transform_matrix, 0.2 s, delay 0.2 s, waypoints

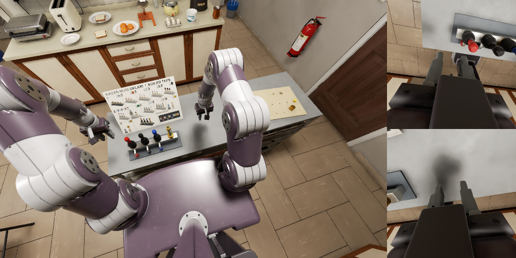R 445 -202 966, 0 0 -100, 1 -100 0, 34. L 395 304 1082, 0 0 -100, 1 -100 0, 33. Base. Camera 5 -17 1713, 45 -13 -89, -27 -96 0
right matrix: 1.000 0.010 0.002 0.445 0.010 -1.000 0.002 -0.202 0.002 -0.002 -1.000 0.966; gripper: 0.034
left matrix: 1.000 0.006 0.001 0.395 0.006 -1.000 -0.003 0.304 0.001 0.003 -1.000 1.082; gripper: 0.033
base: 0.000 0.000 0.000

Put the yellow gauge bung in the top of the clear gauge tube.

right matrix: 1.000 0.004 0.004 0.446 0.004 -1.000 0.002 -0.200 0.004 -0.002 -1.000 0.966; gripper: 0.035
left matrix: 1.000 0.001 0.003 0.395 0.001 -1.000 0.001 0.306 0.003 -0.001 -1.000 1.082
base: 0.000 -0.007 0.000
